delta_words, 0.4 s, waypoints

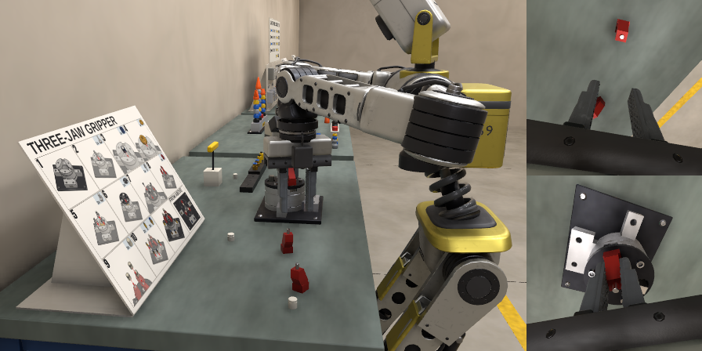R 61 296 1125, 0 100 0, -93 0 -38, 15. L 58 278 834, 0 100 0, 99 0 17, 36. Base. Camera 1257, 0 26 97, 100 0 0

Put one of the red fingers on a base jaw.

R left 1 up 1 tipaway 0 open 15 L right 0 B500500500
